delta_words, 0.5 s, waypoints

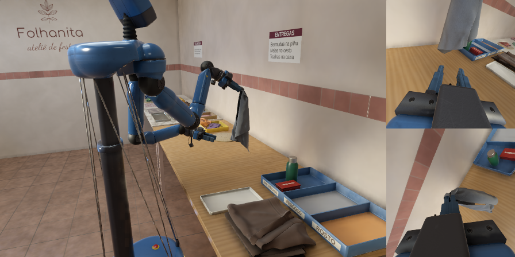R 255 226 1582, 81 58 10, -32 59 -74, 2. L 110 551 1665, 91 23 -35, -36 0 -93, 35. Base. Camera 720, -1 28 96, 100 4 0

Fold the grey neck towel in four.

R left 3 down 1 near 1 tipaway 11 cw 8 tipleft 1 close 2 L right 0 tipaway 0 B500500500
